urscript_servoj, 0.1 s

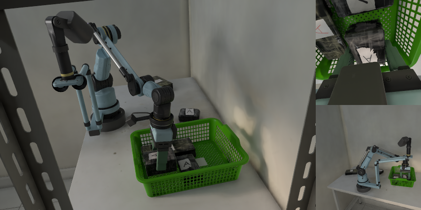R joints 61 35 120 -7 93 -65, 196 -402 79, -14 -1 -99, 8 -100 0, 67. Camera 171 -1023 581, 5 89 -45, 99 -10 -9
servoj([1.0580, 0.6051, 2.0916, -0.1260, 1.6299, -1.1375])
rq_move(72)

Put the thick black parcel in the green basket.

servoj([1.0584, 0.6618, 2.1776, -0.1253, 1.6304, -1.1379])
rq_move(98)
